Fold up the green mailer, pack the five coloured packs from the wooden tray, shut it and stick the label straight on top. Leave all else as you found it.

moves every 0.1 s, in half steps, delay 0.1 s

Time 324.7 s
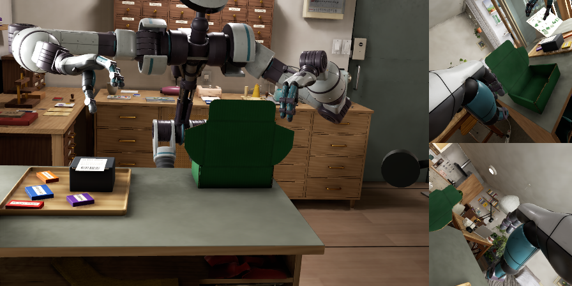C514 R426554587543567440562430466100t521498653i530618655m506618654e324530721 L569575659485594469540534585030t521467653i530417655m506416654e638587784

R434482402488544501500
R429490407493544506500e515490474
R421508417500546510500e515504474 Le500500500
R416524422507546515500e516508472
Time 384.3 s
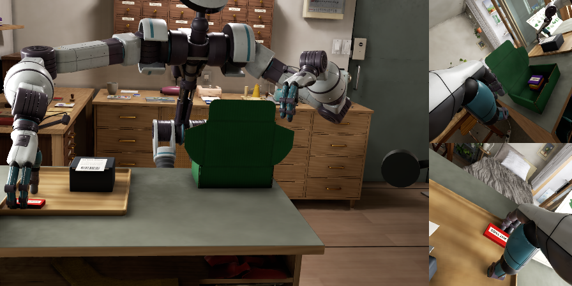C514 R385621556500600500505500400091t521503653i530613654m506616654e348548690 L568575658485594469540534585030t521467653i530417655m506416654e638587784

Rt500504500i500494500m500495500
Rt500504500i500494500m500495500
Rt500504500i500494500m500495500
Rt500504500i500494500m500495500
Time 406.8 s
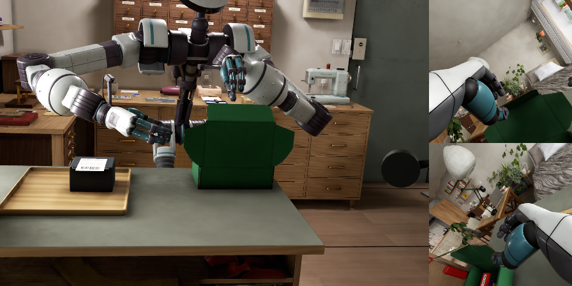C514 R470581596594526521519510402038t521528654i529587654m506587654e342556699 L521554631513571431487570570030t521467653i530417654m506417654e604590727

hold
L513500501503502505500t500503500i500497500m500497500
L529500504505504513500t500504500i500496500m500496500
L549502510507506521500
L561504516510510527500e552506562
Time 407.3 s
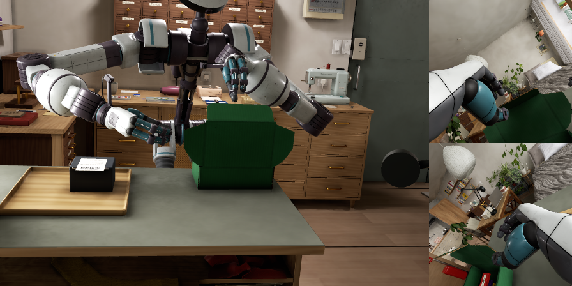C514 R470581596594526521519510402038t521528654i529587654m506587654e342556699 L524554631507573432484568572035t521470653i530414654m506414654e608591732

L569504518511512530500t500501500e561502575
L573504517511512534500e563502583
L575506517511512534500e559502585
L573506515511512534500e555498586
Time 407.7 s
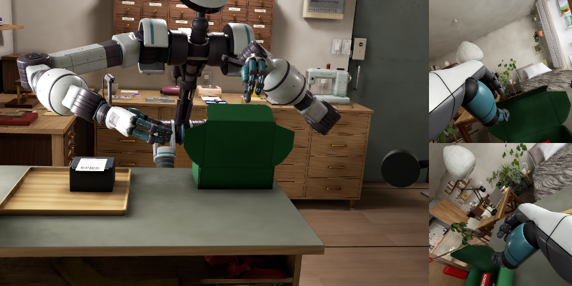C514 R470581597594526521519510402038t521528654i529587654m506587654e342556699 L537556635485578439476558578037t521471653i530413654m506413654e621591748

L572508513511512534500e551496583
L572508509511512534500e546492580
L569514506511512532500e538494574
L562516501511512532500e531494567
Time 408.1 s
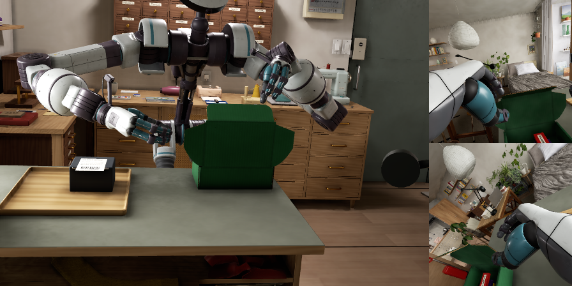C514 R470581597594526521519510402038t521528654i529587654m506587654e342556699 L551557638462576447471544585038t521471653i530413654m506413654e630590764

L556524492511512534500e522496557
L554526484511510534500
L554532476511510534500
L549536469511512532500
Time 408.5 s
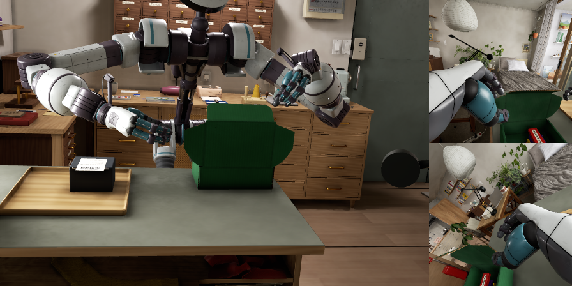C514 R470581597594526521519510402038t521528654i529587654m506587654e342556699 L561561637441569458470530590038t521471653i530413654m506413654e634589773

L545536462509512533500
L540540457510510535500
L537542455511510534500
L535544454511512532500
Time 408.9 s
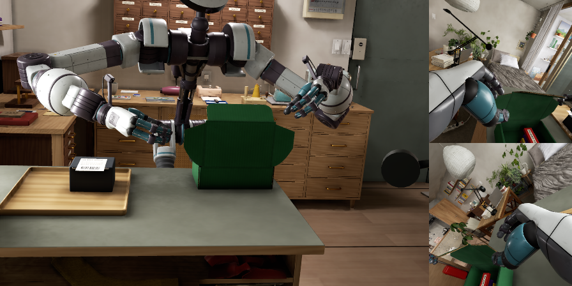C514 R470581597594526521519510402038t521528654i529587654m506587654e342556699 L570568629423555468472516595038t521471653i530413654m506413654e631593772

L537544453511512532500
L535546454511510532500
L533542456511508530500
L526538460510508527500
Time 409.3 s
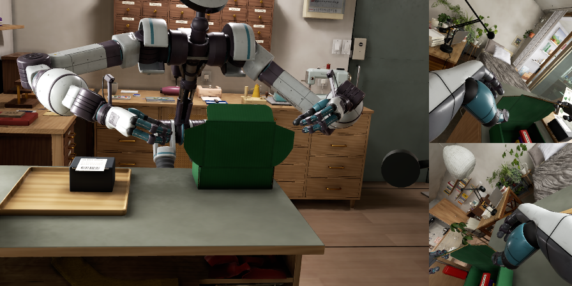C514 R470581596594526521519510402038t521528654i529587654m506587654e342556699 L576577620410537479478502598038t521471653i530413654m506413654e624599764

L520526469506506519500
L512516481505504513500
L507508492
hold
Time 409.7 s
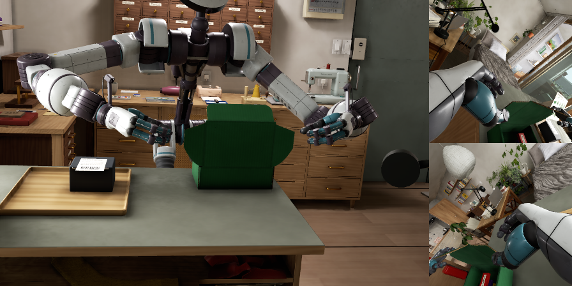C514 R470581596594526521519510402038t521528654i529587654m506587654e342556699 L580581615405526485483495598038t521471653i530413654m506413654e620601758

hold
hold
hold
Re501516504
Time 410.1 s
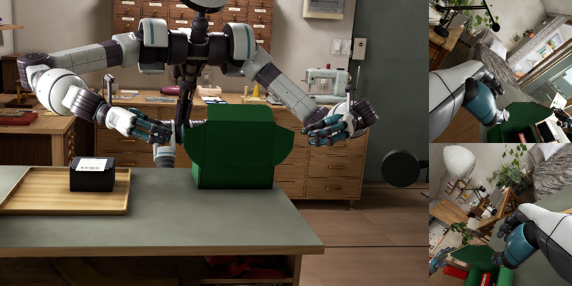C514 R470581596594526521519510402038t521528654i529587654m506587654e342556699 L580581615405526485483495598038t521471653i530413654m506413654e620601758

Re503530505
Re504538507
Re506540507
Re508542509
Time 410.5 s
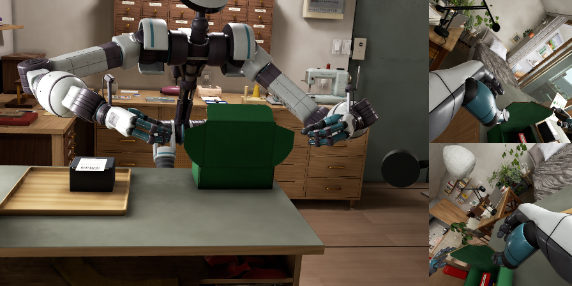C514 R470581596594527521519510402038t521528654i529587654m506587654e342562700 L580581615405526484483495598038t521471653i530413654m506413654e620601758

Re510544508
Re512546508
Re512550510
Re516550509
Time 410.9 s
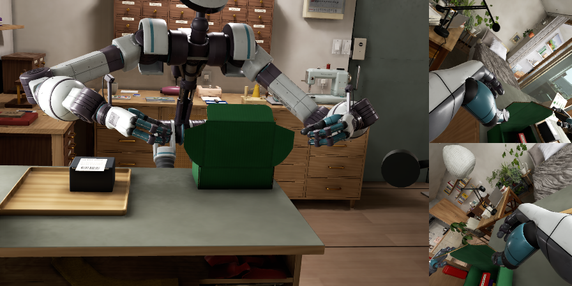C514 R470581596594527521519510402038t521528654i529587654m506587654e345572702 L580581615405526484483495598038t521471653i530413654m506413654e620601758

Re518554508
Re522556509
Re526560509
Re531560510
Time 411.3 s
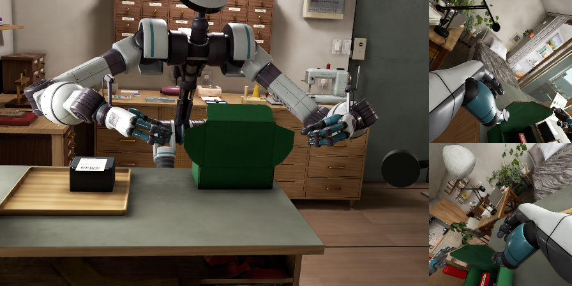C514 R470581596594526521519510402038t521528654i529587654m506587654e349583704 L580581615405526484483495598038t521471653i530413654m506413654e620601758

Re535564509
R502498500e539566510
Re545568509
Re551568508
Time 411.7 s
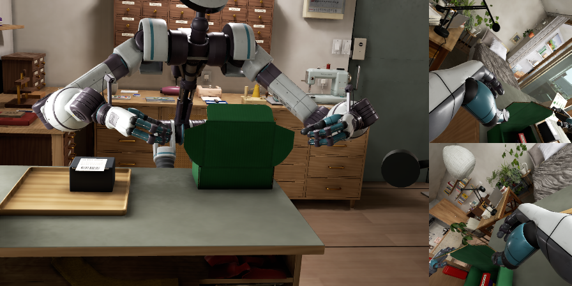C514 R470581596594526521519510402038t521528654i529587654m506587654e357596706 L580581615405526484483495598038t521471653i530413654m506413654e620601758

Re557568508
R500500500e553558507
Re531532503
hold
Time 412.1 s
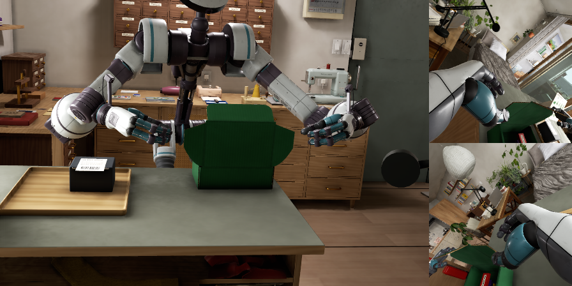C514 R470581596594526521519510402038t521528654i529587654m506587654e366607707 L580581615405526484483495598038t521471653i530413654m506413654e620601758

hold
hold
R516506501498500498500 L485506495
R533510503496502499500 L470510492
R548516506496502499500 L455514489502502502500
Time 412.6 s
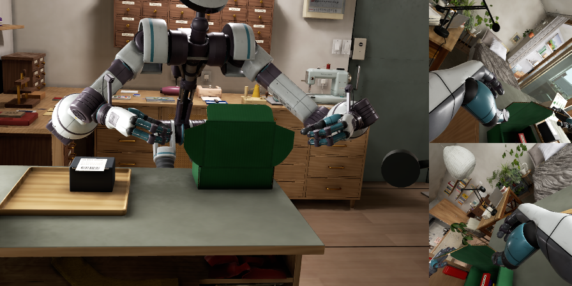C514 R472581597594526520519509402038t521528654i529587654m506587654e368608707 L578582614405526485483495598038t521471653i530413654m506413654e619602757

R550514506496502499500 L453514490
R551514508498502498500 L451514492
R547512510 L454514494
R541510512 L462510496e496506499
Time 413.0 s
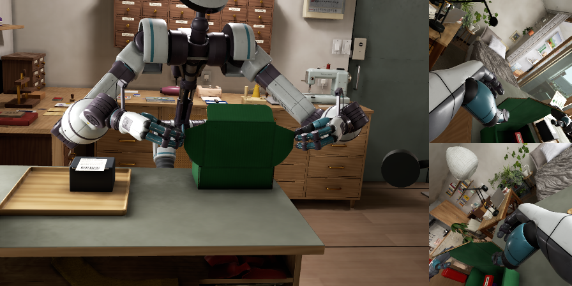C514 R483584598595526519518507402038t521528654i529587654m506587654e373612707 L568585612404526486484494598038t521471653i530413654m506413654e616605756

R530508508 L472506496
R517504504 L485502499
L494500499
R500500500
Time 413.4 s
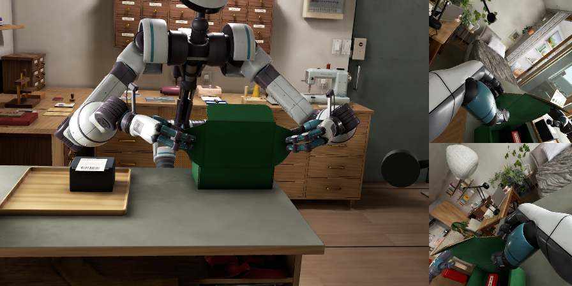C514 R488586599595526518517506402038t521528654i529587654m506587654e374613706 L563586612404526486483494598038t521471653i530413654m506413654e615605755

hold
Rt500504499i500499500m500499500 Lt500498500i500501500m500502500
Rt500507499i500496500m500495500 Lt500495500i500504500m500505500
hold
Rt500504500i500496500m500495500 Lt500496500i500504500m500505500
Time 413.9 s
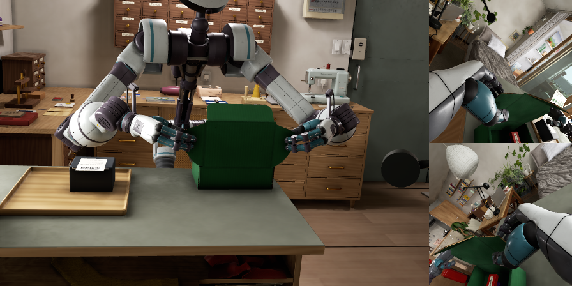C514 R488586599595526518517506402031t521533653i529585654m506585654e374613706 L563586612404526486483494598032t521468653i530415654m506416655e615605755

Rt500503500i500496500m500495500 Lt500496500i500504500m500505500
Ri500496500m500495500 Li500504500m500505500
Rt500503500i500496500m500495500 Lt500496500i500504500m500505500
Rt500503500i500496500m500495500 Lt500496500i500505500m500505500
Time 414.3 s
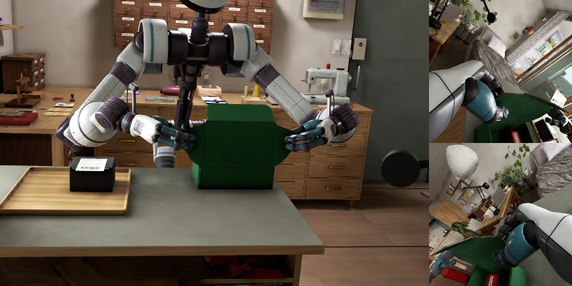C514 R488586599595526518517506402022t522536653i529580654m506579654e374613706 L563586612404526486483494598022t522464653i530420654m506422655e615605755

Rt500503500i500496500m500495500 Lt500496500m500505500
Rt500503500i500496500m500495500 Lt500496500i500505500m500505500
Rt500503500i500496500m500495500 Lt500496500i500505500m500505500
Rt500504500i500495500m500495500 Lt500496500i500505500m500505500
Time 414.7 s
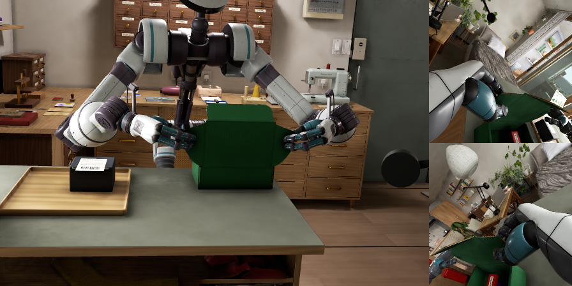C514 R488586599595526518517506402014t522540653i529575654m506573654e374613706 L563586612404526486483494598012t522459653i530426655m506428655e615605755

Rt500504500i500495500m500495500 Lt500496500i500505500m500505500
Rt500504500i500495500m500500499 Lt499496500i500505500m500506500
Rt499504500i500495500m500501500 Lt499496500i500505500m500501500
Rt499504500i500495500m500502500 Lt500495500i500505500
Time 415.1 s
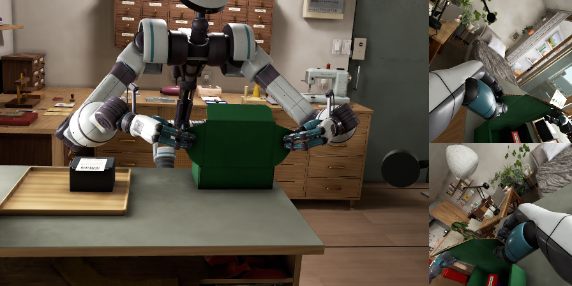C514 R488586599595526518517506402004t522544653i529569655m506569654e374613706 L563586612404526486483494598002t522455653i530432655m506433655e615605755

Rt500504500i500496500 Lt501495498i500503498m500503498
Rt500502500i501500500 Lt501491496i500505497m500506497
Rt501505498i500496498m500498499 Lt502486495i499508496m500508497
Rt501510496i500492496m500496498 Lm500506497
